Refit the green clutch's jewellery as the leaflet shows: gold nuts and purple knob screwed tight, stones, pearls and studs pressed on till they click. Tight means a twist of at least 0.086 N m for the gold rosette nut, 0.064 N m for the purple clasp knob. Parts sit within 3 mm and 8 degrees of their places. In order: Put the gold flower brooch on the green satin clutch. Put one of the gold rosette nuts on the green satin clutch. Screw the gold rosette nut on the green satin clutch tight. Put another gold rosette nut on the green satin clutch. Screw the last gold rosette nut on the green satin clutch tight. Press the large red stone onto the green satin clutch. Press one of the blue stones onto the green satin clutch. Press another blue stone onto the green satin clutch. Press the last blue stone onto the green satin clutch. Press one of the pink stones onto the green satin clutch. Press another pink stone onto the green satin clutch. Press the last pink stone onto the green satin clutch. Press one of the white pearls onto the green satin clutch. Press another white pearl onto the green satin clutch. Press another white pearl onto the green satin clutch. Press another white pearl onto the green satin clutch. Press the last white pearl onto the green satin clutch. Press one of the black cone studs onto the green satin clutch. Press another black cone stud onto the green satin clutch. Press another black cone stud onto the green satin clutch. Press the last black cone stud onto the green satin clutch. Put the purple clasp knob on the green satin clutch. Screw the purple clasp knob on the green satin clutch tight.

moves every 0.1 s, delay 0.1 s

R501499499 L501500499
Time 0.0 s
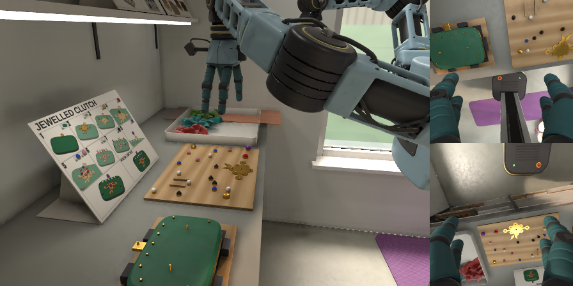C522 R568540487500600499465499406112t519434631i519566631m481566631r481434631e644483500 L503542416500600500535500594112t519566631i519434631m481434631r481566631e531516351

B500500495
B500500481
B500500463
B500500447
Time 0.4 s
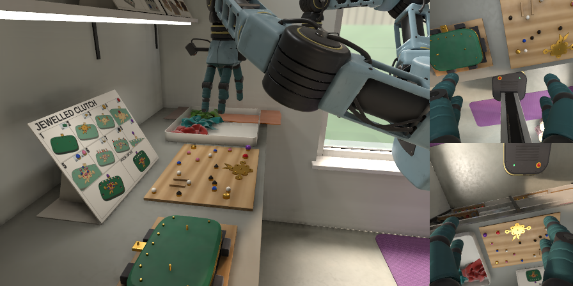C522 R571540489500600499462499408112t519434631i519566631m481566631r481434631e646483500 L504543420500600500538500592112t519566631i519434631m481434631r481566631e530516353

B500500437
B500500433
R501500499 L501499499 B500500435
B500500444
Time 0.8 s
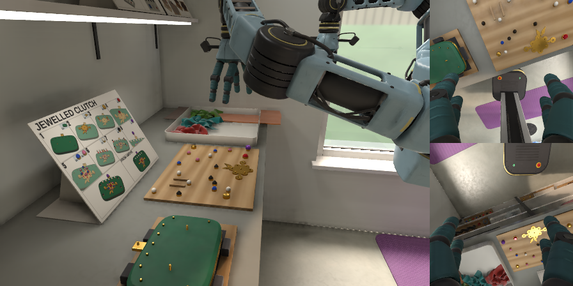C522 R589540499500600499446499416112t519434631i519566631m481566631r481434631e663483496 L511542443500600500554500584112t519566631i519434631m481434631r481566631e524516371

B500500457
B500500475
B502498491
B508493500
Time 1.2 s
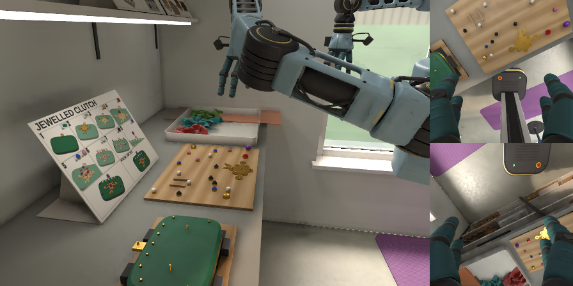C522 R600540503499600499437499422112t519434631i519566631m481566631r481434631e676483491 L516542456500600500563501578112t519566631i519434631m481434631r481566631e521516385

B517485502
B526476501
B534468500
B540462500
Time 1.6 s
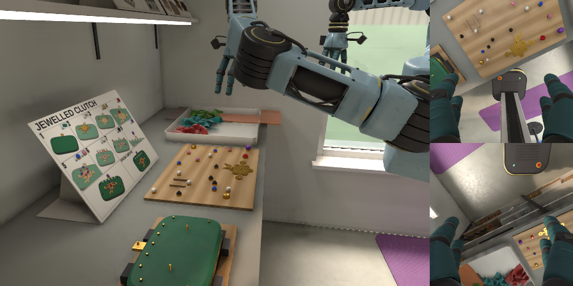C522 R598540512500600500438500422112t519434631i519566631m481566631r481434631e674483499 L514542465500600500563500578112t519566631i519434631m481434631r481566631e520516393

B545457500
B549454500
B551453500
B550453500
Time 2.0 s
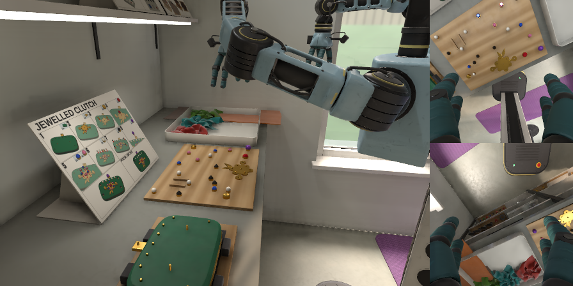C522 R594540539499600499438499422112t519434631i519566631m481566631r481434631e671483524 L511542491500600500563500578112t519566631i519434631m481434631r481566631e517516417

B548454500
B545458500
B540463500
B533469500
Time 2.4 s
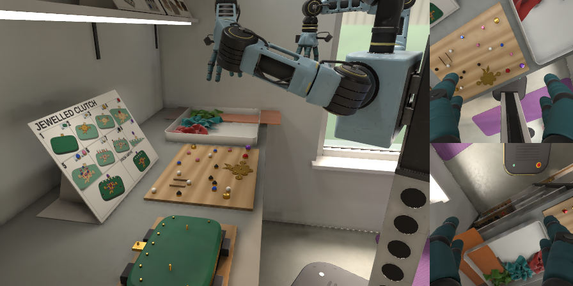C522 R591540566499600499438499422112t519434631i519566631m481566631r481434631e667483551 L507542518500600500563501578112t519566631i519434631m481434631r481566631e513515444

B525476500
B517484500
hold
hold
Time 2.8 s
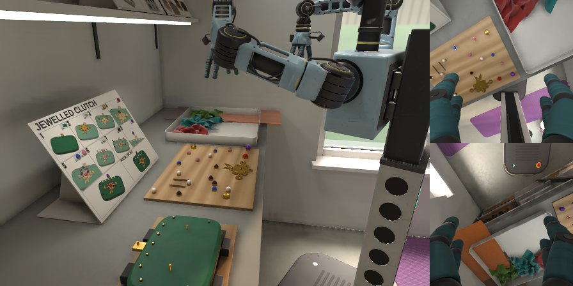C522 R589540578500600499438499422112t519434631i519566631m481566631r481434631e665483565 L505542531500600500563501578112t519566631i519434631m481434631r481566631e510515459

hold
hold
hold
hold
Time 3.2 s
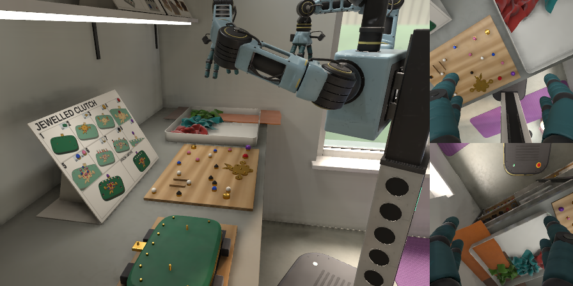C522 R589540577499600500438499422112t519434631i519566631m481566631r481434631e665483566 L505542530500600500563500578112t519566631i519434631m481434631r481566631e510515459

hold
hold
hold
L502502496500499500500t500489500i500511500m500511500r500489500
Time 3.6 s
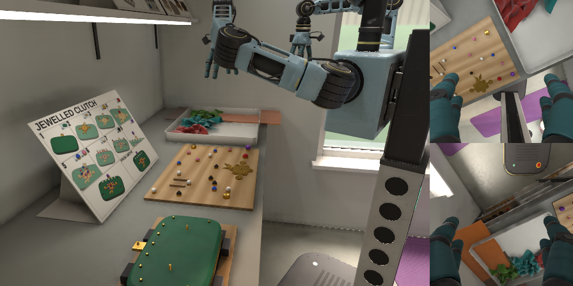C522 R589540578500600499438499422112t519434631i519566631m481566631r481434631e665483566 L505542531500600500563500578112t519566631i519434631m481434631r481566631e510516460

L503506493500498500500t500488500i500512500m500512500r500488500e497499492
L505512487500497500500t500489500i500511500m500511500r500489500e495498483
L506517481500495500500t500497501i500505501m500505501r500495501e493497475
L509524474500493500500t500487501i500521501m500521501r500479501e492499468
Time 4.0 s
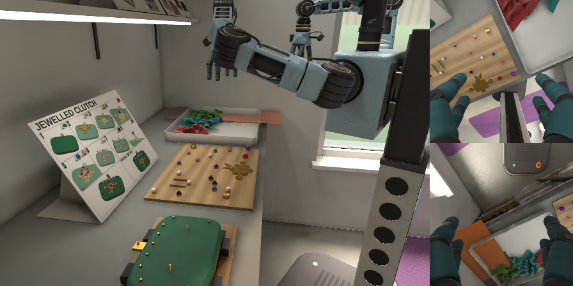C522 R589540578500600499438499422112t519434631i519566631m481566631r481434631e665483566 L506545528499600500561501579092t519554631i519446631m481446631r481554631e509515457

L511528469500492500500t500495500i500507501m500507501r500493501
L513534464500490500500t500485500i500522500m500522500r500478500
L514538461500490499500t500506499i500492498m500492498r500508498
L515541457500488499500i500490498m500490498r500510498
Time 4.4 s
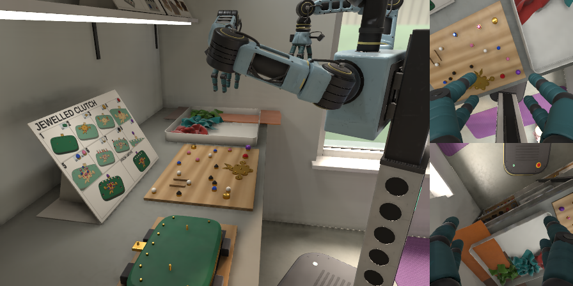C522 R589540578499600499438499422112t519434631i519566631m481566631r481434631e665483566 L509554519498600500553501585065t519543632i519461633m481461633r481539633e506516446

L516542455500488499500
L517543454500488499500
L517544455499488499500
L517544457499488499500
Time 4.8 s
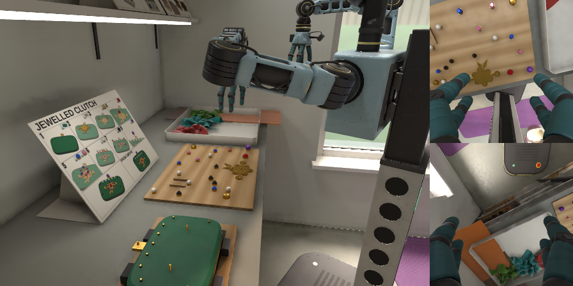C522 R588540578500600499438499422112t519434631i519566631m481566631r481434631e665483566 L514568505499600501542500591087t519552631i519449631m481449631r481551631e504522431

L516542459499488499500
L515539461500489500500
L513536463500490500500
L512531468500491500500
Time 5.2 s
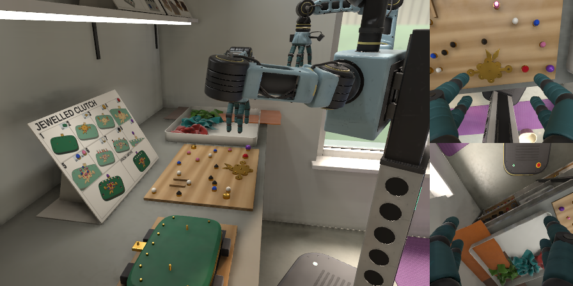C522 R588540578500600499438499422112t519434631i519566631m481566631r481434631e664483566 L519582492499600501529500596087t519552631i519448631m481448631r481552631e505529418

L510526473499492499500
L508519480
L505514485499496500500
hold
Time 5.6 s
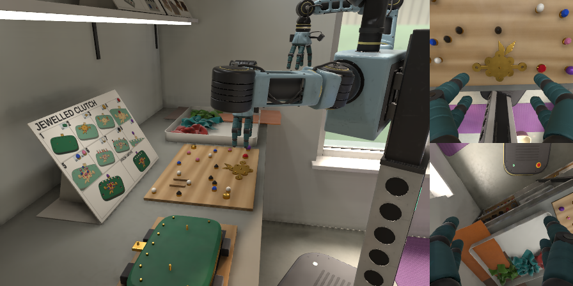C522 R588540578500600499438499422112t519434631i519566631m481566631r481434631e664483566 L522590483500600500521500598087t519552631i519448631m481448631r481552631e508533409

hold
hold
L501500499
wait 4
L501499499
hold
hold
L501503500
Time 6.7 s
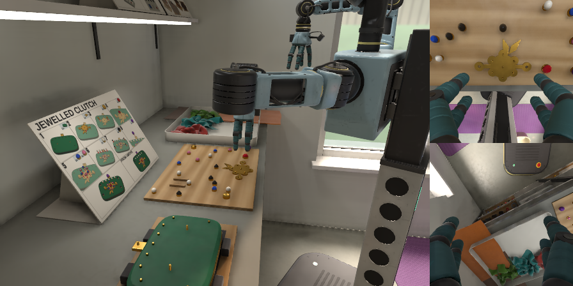C522 R588540578500600499438499422112t519434631i519566631m481566631r481434631e664483566 L522592482499600500520501598087t519552631i519448631m481448631r481552631e509534407

L501508501
L501517501
L500524501
L500531501
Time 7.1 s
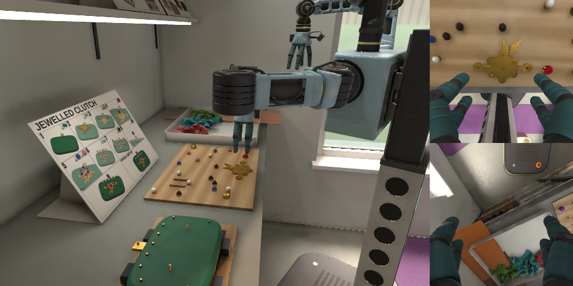C522 R588540578500600499438499422112t519434631i519566631m481566631r481434631e664483566 L522595482499600499520501598087t519552631i519448631m481448631r481552631e509535407

L499535501
L500536501
L500533501
L501527501
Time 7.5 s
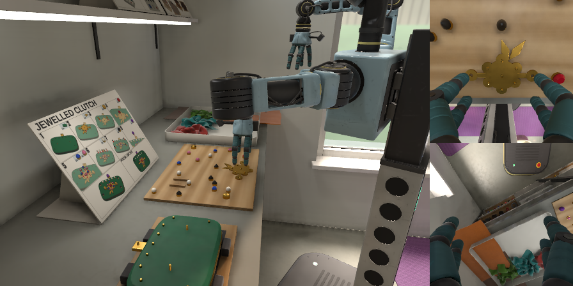C522 R588540578500600499438499422112t519434631i519566631m481566631r481434631e664483566 L522606483499600499520501598087t519552631i519448631m481448631r481552631e508538408

L500519501
L501511500
hold
hold
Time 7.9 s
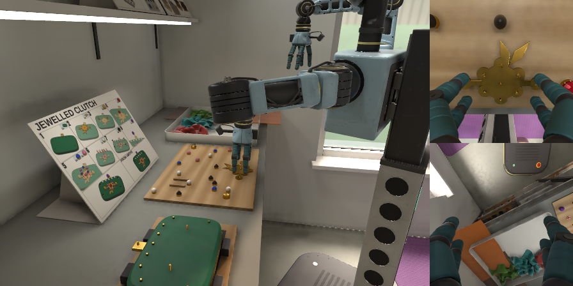C522 R588540578500600499438499422112t519434631i519566631m481566631r481434631e664483566 L522613483499600499520501598087t519552631i519448631m481448631r481552631e508541410

hold
L500501499
L499503500
L499505499
L499506499
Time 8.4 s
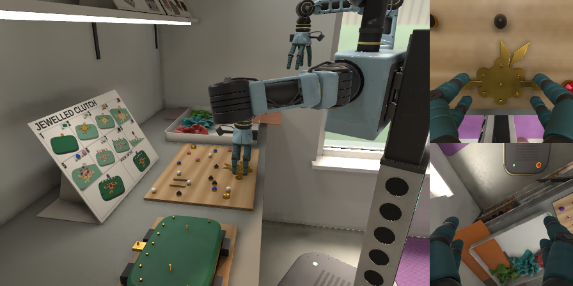C522 R588540578500600499438499422112t519434631i519566631m481566631r481434631e664483566 L521613483499600500520501598087t519552631i519448631m481448631r481552631e508541410

L499507499
L499507499
L500506500
L500505500
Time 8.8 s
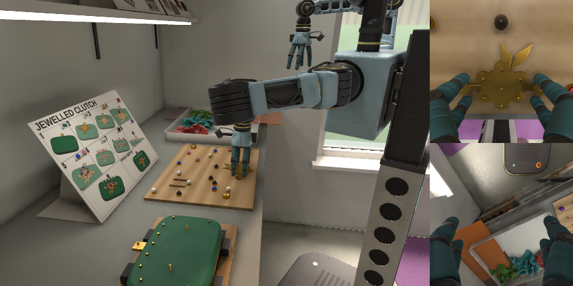C522 R588540578500600499438499422112t519434631i519566631m481566631r481434631e664483566 L521615483499600500520501598087t519552631i519448631m481448631r481552631e508542410

hold
hold
hold
hold
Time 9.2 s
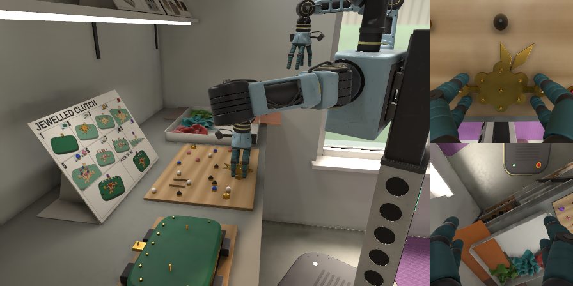C522 R589540578499600499438499422112t519434631i519566631m481566631r481434631e664483566 L521616483499600500520500598087t519552631i519448631m481448631r481552631e508542410

L501502499t500489500i500512500m500512500r500488500
L502502499
Lt500488500i500512500m500513500r500488500
Lt500488500i500512500m500513500r500488500
Lt500499500i500503500m500503500r500497500
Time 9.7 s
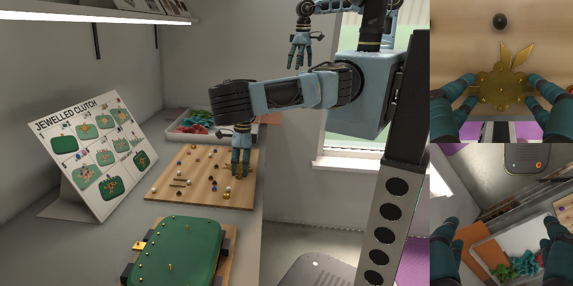C522 R589540578500600499438499422112t519434631i519566631m481566631r481434631e664483566 L521616483499600500520500598069t519543631i519457631m481457631r481543631e508542410

Lt500496500i500509500m500509500r500491500
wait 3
L501500499t500498500i500504500m500504500r500496500
L501498499t500501500i500499500m500499500r500501500
L501492499t500502500i500497500m500497500r500502500e500495499
L502487499t500505500i500495500m500495500r500505500e500493498
L502482499t500505500i500494500m500494500r500506500e500491498
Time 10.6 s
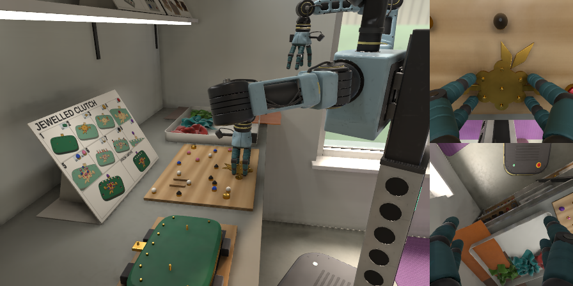C522 R588540578500600499438499422112t519434631i519566631m481566631r481434631e664483566 L521615483499600500520500598070t519543631i519457631m481457631r481543631e508542410

L501482499500501500500r500504500
L500487499500508500500
L499493499500516500500
L498497500500522500500
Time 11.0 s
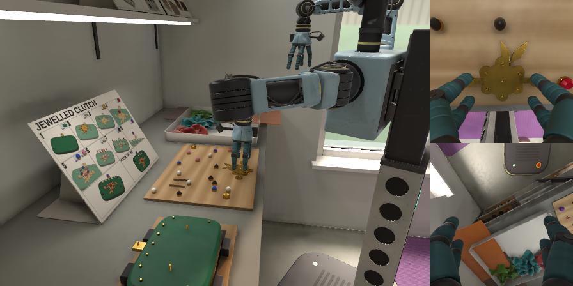C522 R589540578500600499438499422112t519434631i519566631m481566631r481434631e664483566 L521610483499600500524500597079t519548631i519453631m481452631r481547631e508540409

L497498500500524500500
L497498500500525500500
L498498499500525500500
L498498499500525500500
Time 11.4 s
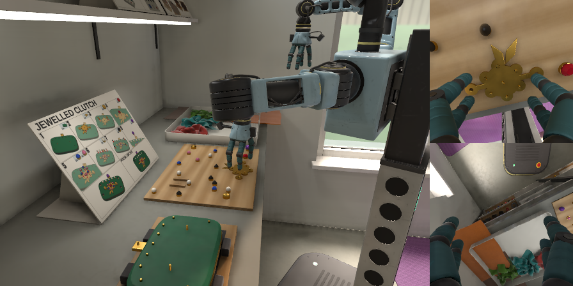C522 R588540578500600499438499422112t519434631i519566631m481566631r481434631e664483566 L520609483499600500549500587079t519548631i519452631m481452631r481547631e508539409

L498498499500525500500
L498499500500525500500
L498499500500525500500
L498499499500525500500
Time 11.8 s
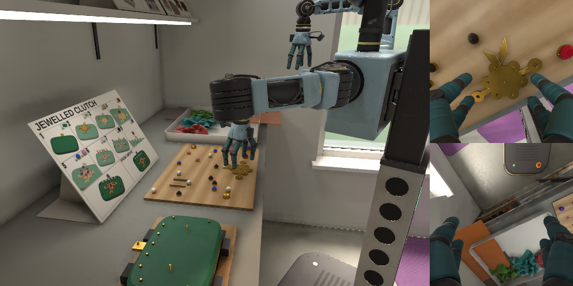C522 R588540578500600499438499422112t519434631i519566631m481566631r481434631e664483566 L519609483499600500571500570079t519548631i519452631m481452631r481547631e508539408

L498498499500525500500
L498498499500525500500
L498499499500525500500e500497500
L498499499500525500500e500497500
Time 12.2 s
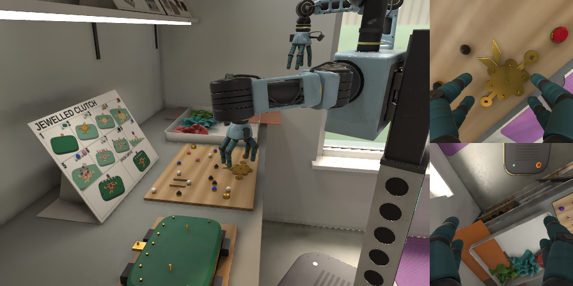C522 R588540578500600499438499422112t519434631i519566631m481566631r481434631e664483566 L518608482500600500588500547079t519548631i519452631m481452631r481547631e508539408

L498499499500525500500e500497499
L498499499500526500500e500498499
L498499499500526500500e500499499
L498499499500525500500e500499499
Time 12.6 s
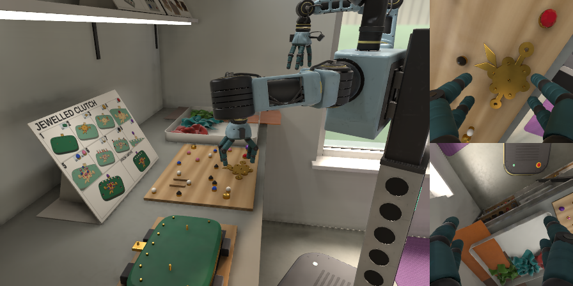C522 R588540578500600499438499422112t519434631i519566631m481566631r481434631e664483566 L518608482500600500598500520079t519548631i519452631m481452631r481548631e508538408

L498499499500525500500e500499499
L498498499500525500500e500498499
L498498499500524500500
L499498499500517500500
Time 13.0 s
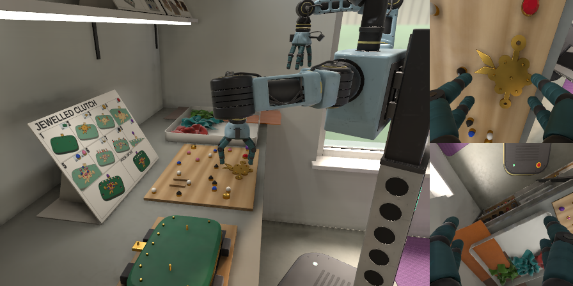C522 R588540578500600499438499422112t519434631i519566631m481566631r481434631e664483566 L517608482500600500600500491079t519548631i519452631m481452631r481548631e508538408

hold
hold
hold
hold
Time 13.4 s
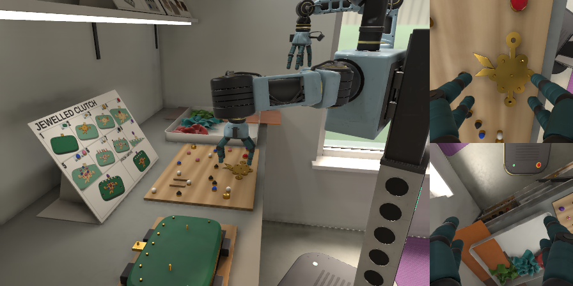C522 R588540578500600499438499422112t519434631i519566631m481566631r481434631e664483566 L516608482500600500598500480079t519548631i519452631m481452631r481548631e509538407

hold
Lt500503501i500497501m500497501r500503501
Lt500509501i500491501m500491501r500509501
Lt500514501i500486501m500486501r500515501
Lt500514499i500485499m500485499r500515499
Lm500490499
Lr500505499
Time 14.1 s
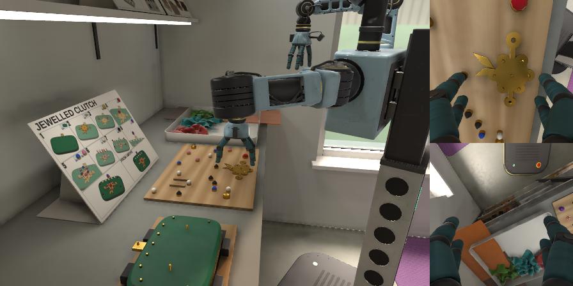C522 R588540578500600499438499422112t519434631i519566631m481566631r481434631e664483566 L516608482500600500598500480106t519562632i519439632m481439632r481561632e509538407

Lt500502500
Li500499500
Lt500494500i500506500m500507500r500493500
L501501500t500488500i500513500m500513500r500487500
L501502500t500489500m500512500r500488500
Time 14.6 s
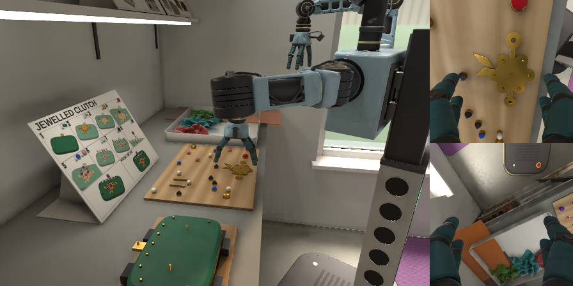C522 R588540578500600499438499422112t519434631i519566631m481566631r481434631e664483566 L516608482500600500598500480112t519565631i519435631m481435631r481565631e509538407

L501503500t500489500i500511500m500511500r500489500
L501503499t500489500i500511500m500512500r500488500
L501503499t500489497i500512495m500512495r500488495
L501504499t500489489i500512489m500511489r500489489
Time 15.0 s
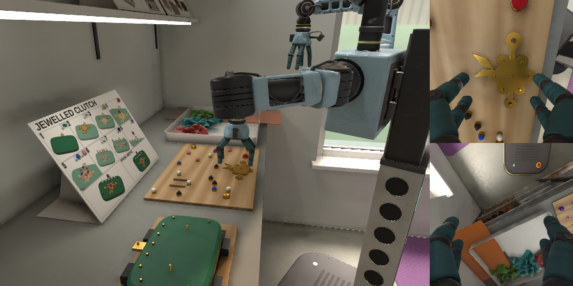C522 R588540578500600499438499422112t519434631i519566631m481566631r481434631e664483566 L516609482500600500598500480083t519549632i519450631m481450631r481550631e508538408

Lt500485483i500517483m500517482r500483482
L501503500t500488489i500511491m500511491r500489491
Lt500499500i500504499m500504499r500496499
Lt500498497i500504495m500504495r500496495
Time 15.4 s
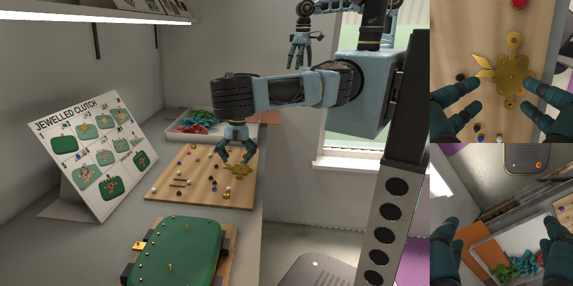C522 R588540578500600499438499422112t519434631i519566631m481566631r481434631e664483566 L516610482500600500598500480048t519532617i519468618m481468618r481532618e508538408

Lt500500498i500500498m500501498r500499498
Lt500495496i500505497m500505497r500495497
Lt500497496i500502496m500502496r500498496
Lt500499500i500502499m500502499r500498499
Lt500501500i500498499m500498499r500502499
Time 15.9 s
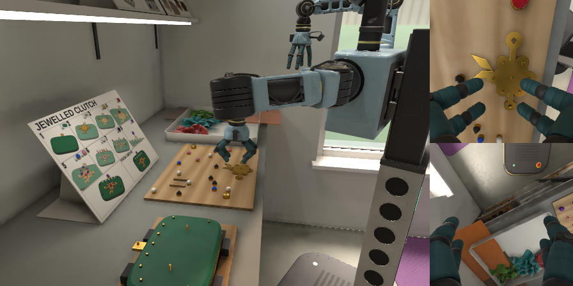C522 R588540578500600499438499422112t519434631i519566631m481566631r481434631e664483566 L516610482500600500598500480040t519528614i519472614m481472614r481528614e508538408

L502501500
L505504500
L508506500
L510508500
L510508500
